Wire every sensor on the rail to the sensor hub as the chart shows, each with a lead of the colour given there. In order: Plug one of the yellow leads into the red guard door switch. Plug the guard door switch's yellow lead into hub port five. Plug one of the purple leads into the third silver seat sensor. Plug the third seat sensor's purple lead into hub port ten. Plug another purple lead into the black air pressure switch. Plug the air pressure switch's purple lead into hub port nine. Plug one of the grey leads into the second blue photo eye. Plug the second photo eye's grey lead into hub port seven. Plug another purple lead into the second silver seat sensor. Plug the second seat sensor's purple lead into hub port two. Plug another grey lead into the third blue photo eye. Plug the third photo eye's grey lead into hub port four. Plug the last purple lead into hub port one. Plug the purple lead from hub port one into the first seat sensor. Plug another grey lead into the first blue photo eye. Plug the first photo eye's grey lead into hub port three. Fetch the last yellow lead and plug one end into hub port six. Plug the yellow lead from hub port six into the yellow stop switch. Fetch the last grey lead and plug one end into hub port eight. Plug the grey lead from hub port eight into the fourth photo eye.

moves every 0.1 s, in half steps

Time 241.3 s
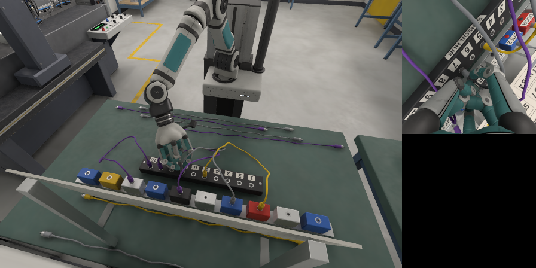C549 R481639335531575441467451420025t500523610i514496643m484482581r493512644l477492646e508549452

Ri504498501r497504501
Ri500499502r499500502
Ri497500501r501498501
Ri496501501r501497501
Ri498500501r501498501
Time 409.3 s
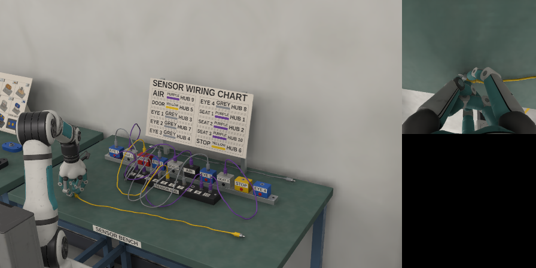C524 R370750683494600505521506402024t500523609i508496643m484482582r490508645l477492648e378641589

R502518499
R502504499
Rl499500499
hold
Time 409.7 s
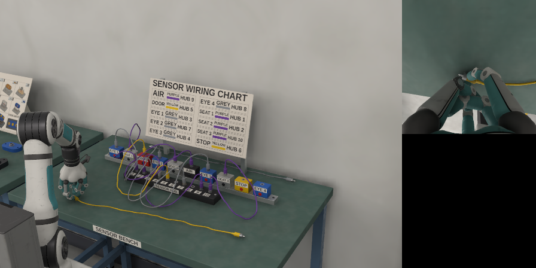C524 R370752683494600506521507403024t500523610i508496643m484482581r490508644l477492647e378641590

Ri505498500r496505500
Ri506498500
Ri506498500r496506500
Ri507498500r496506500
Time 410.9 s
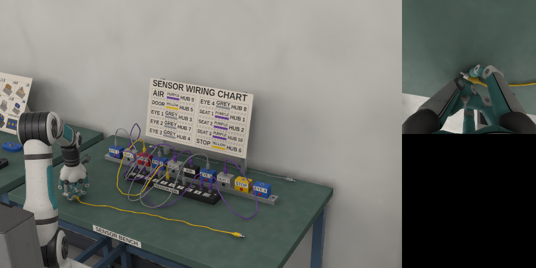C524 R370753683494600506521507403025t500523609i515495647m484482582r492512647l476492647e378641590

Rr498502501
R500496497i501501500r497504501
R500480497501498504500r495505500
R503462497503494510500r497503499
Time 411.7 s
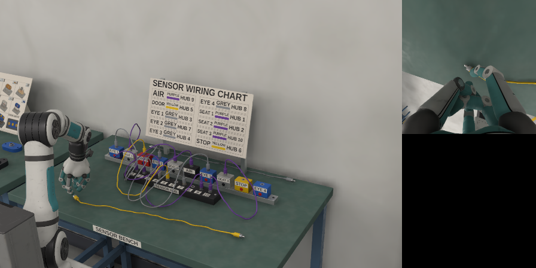C524 R371745683479597509527515405027t500523609i515495647m484482582r490514647l476492647e381639585

Rr501499500
hold
R503494495502498506500
R511484491512492524500
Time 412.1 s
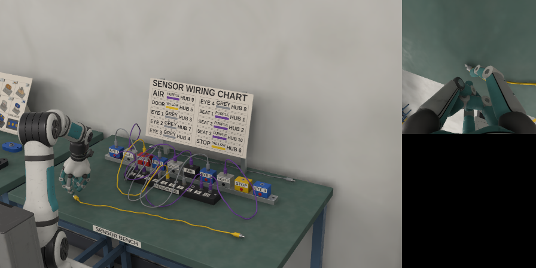C524 R371744682474596510527517405026t500523610i515495647m484482582r490513647l476492647e381639585

R517478486520486538500
R523480484524488539500
R525490483528492537500
R525500483528496534500
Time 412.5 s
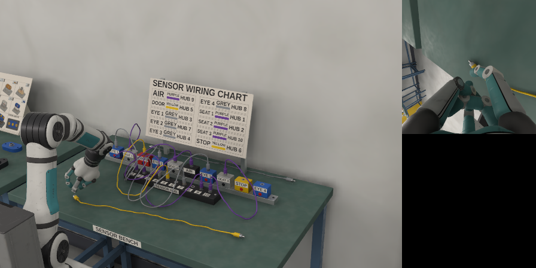C524 R375741680447581524526543413026t500523609i515495647m484482582r490513647l476492647e385638580

R525504483527500527500
R525508483525504521500
R522510482520504515500
R520512484510502510500
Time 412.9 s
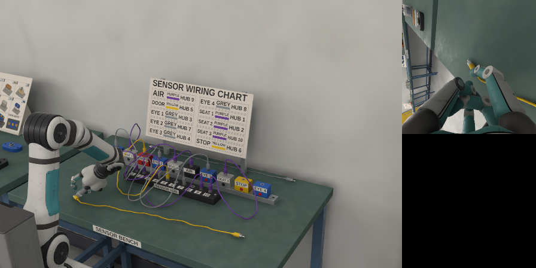C524 R380743677437568538517559421026t500523610i515495647m484482582r490513647l476492647e388638579

R517510486504502505500
R511506491501500502500
hold
hold
hold
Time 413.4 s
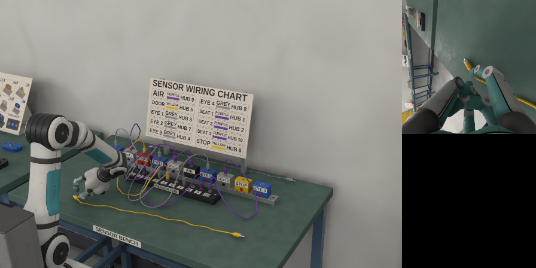C524 R382744676436567538516560422026t500523609i515495647m484482582r490513647l476492647e389638579

hold
hold
R502496496
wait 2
R489504499501512502500
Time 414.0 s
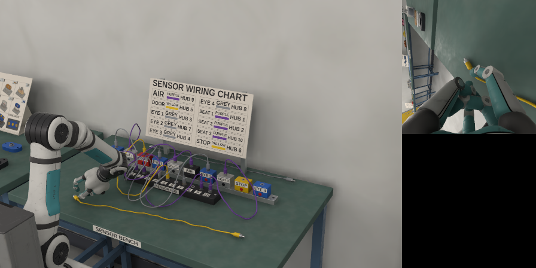C524 R382744675436567538516560422026t500523610i515495647m484482582r490513647l476492647e389638579

R477508501503524500500
R469512500503534500500
R469514500503542500500
R476520499500540500500
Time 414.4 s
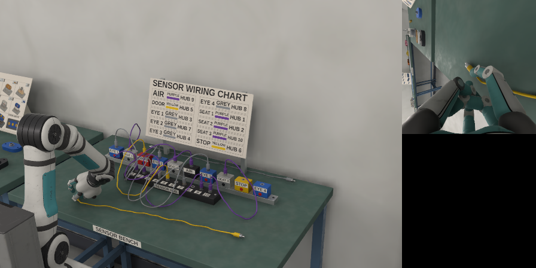C524 R376747677447566554496561421026t500523609i515495647m484482582r490513647l476492647e385636572

R485524497497534500500
R493528498497520500500
R499526498500508500500
R502516499500502500500
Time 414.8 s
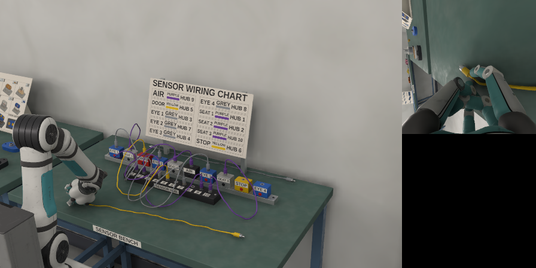C524 R374753677457567561483560422026t500523610i514495646m484482582r490512647l476492647e383636572

hold
Ri505502502r502505501
Ri507504502r504507501
Ri495507499r509498499
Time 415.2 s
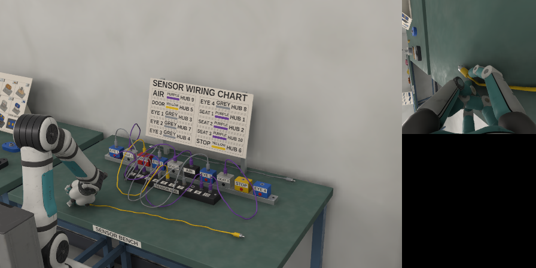C524 R374753677457567561483560422025t500523609i513494646m484482582r490511646l476492647e383636572

Ri488508492r512491492
Ri488507492r510492493
Ri495504495r505498496
Ri496505497
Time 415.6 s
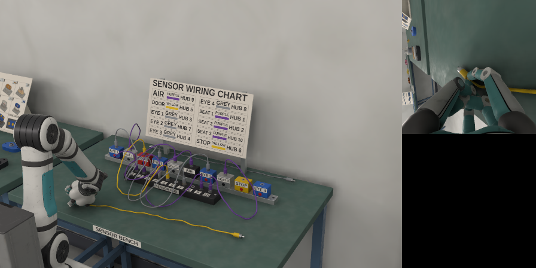C524 R374753677457567561483560422022t500523610i509497643m484482582r494507643l476492647e384636573

Rr505499498
Rr505499498
hold
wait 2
R506472498505498496500
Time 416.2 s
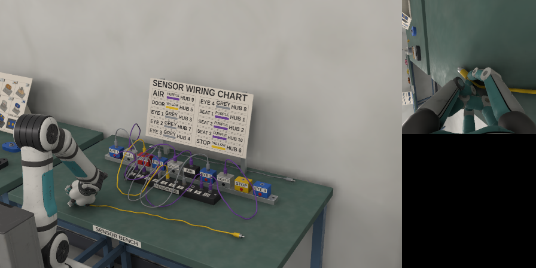C524 R374753677457567561483560422022t500523609i509497644m484482582r494508644l476492647e384636572

R516442497510496490500
R533416499518490478500
R548404499525484464500
R564408499523482453500
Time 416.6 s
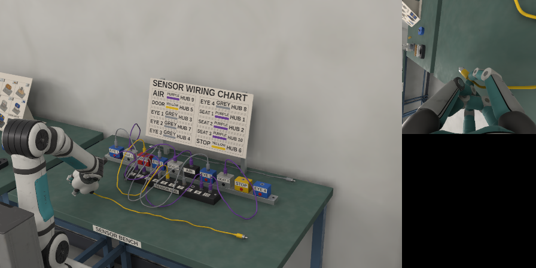C524 R381737677463565566500571430023t500523610i510499644m484482582r495510644l476492647e380635558

R574424499518484449500
R582440500512484449500
R584452499508484447500
R581458498504482445500
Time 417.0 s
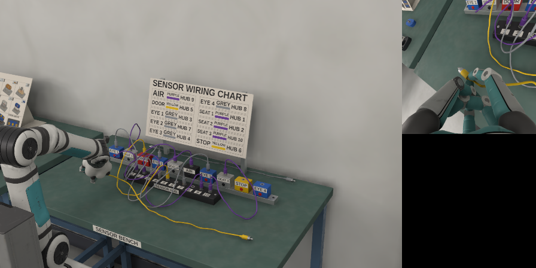C524 R399723677481569570537571440023t500523610i510499644m484482581r495510644l476492647e376636549

R578462501501482445500
R578464501500482446500
R577466499497482446500
R574466499496484444500
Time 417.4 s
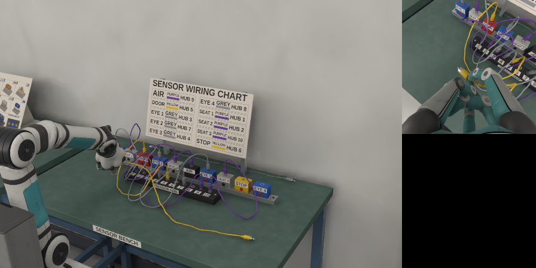C524 R414716677498573569567552447023t500523609i510499644m484482582r495509644l476492647e375636548

R575468503494484445500
R578472506491482448500i493504495
R581476511488482448500i492505494
R584480517487482446500i491505493
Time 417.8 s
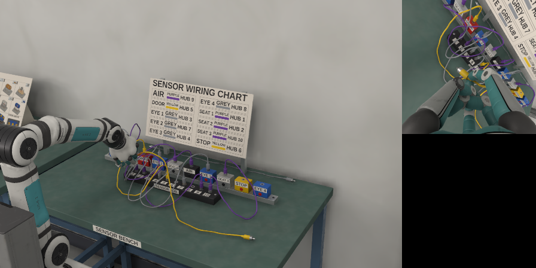C524 R434709679521573565590512458023t500523610i509499644m484482581r495510644l476492647e376635551

R587484522485480447500i490506493
R591490529481480448500
R594502537478480451500
R587534537475480456500
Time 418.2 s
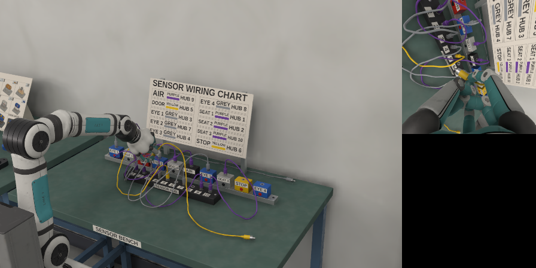C524 R454707686539570560592471474024t500523609i507501642m484482582r493511645l476492647e382635562

R574566530468478461500
R544594519468476470500
R516608507468478480500
R511590517480486491500
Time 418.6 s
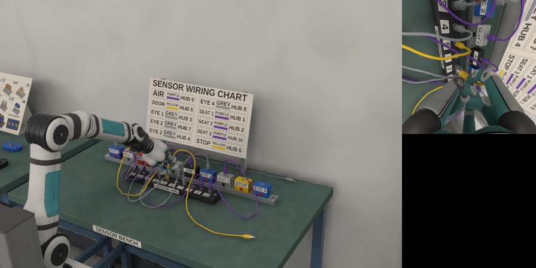C524 R465726690546573550585447500024t500523610i506501642m484482582r493511645l476492647e391638578

R521560532
R523532535499500498500
R520512528
R511500514
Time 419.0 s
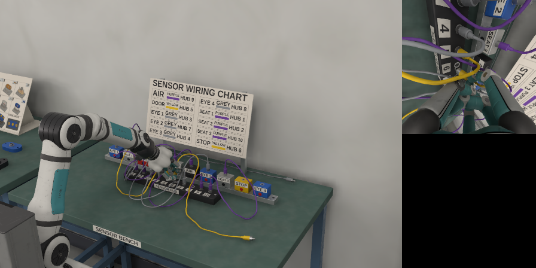C524 R469735698546574548584446504024t500523609i506501642m484482582r493511645l477492647e396642588

hold
hold
R502498499
hold
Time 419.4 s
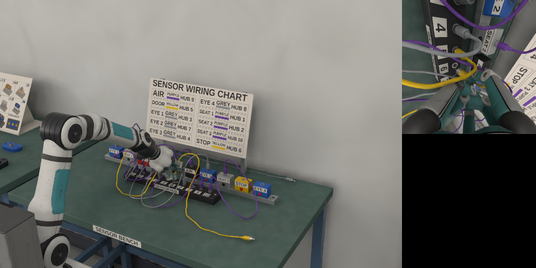C524 R469735698546574549584446504024t500523610i506501642m484482582r493511645l477492647e397642588

hold
hold
R499496496506492498500
R498492494513484494500
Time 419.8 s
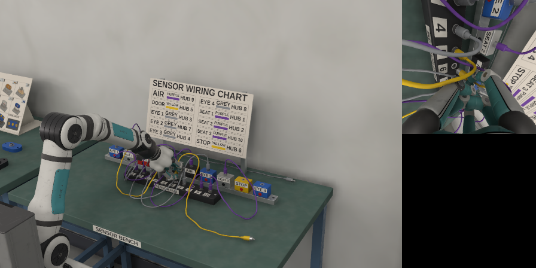C524 R469735698545572553583444505024t500523609i506501642m484482582r493511645l477492647e397642588

R498490491517480489500
R495492491520478486500
R495500491519478485500
R498506491516482485500
